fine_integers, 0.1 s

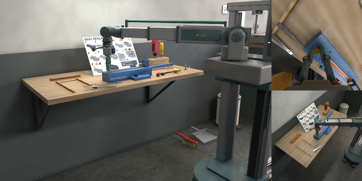R 515 -598 911, 0 0 -100, -63 -77 0, 21. Base. Camera 1324 870 1227, -55 -79 -27, -82 57 -1
51496,-59833,91129,-29547,10575,-10,2104,0,0,0

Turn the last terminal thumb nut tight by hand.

51499,-59831,91147,-29508,10688,-8,3604,-12,0,0
